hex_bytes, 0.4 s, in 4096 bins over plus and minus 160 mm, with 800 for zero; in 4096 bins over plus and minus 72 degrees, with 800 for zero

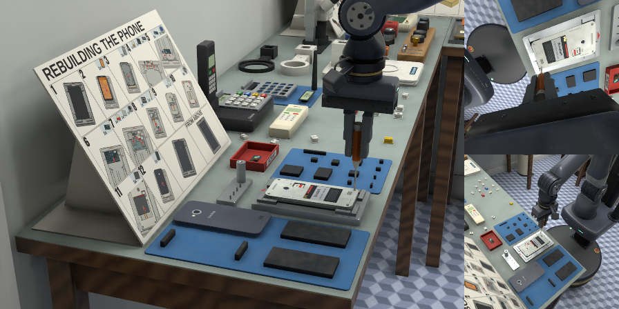R 194 443 1050, 0 100 0, -93 0 36, 13. Base. Camera 537, -1 39 92, 100 2 0

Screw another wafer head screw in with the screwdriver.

8017F87FE7FA800D61FF3800800800
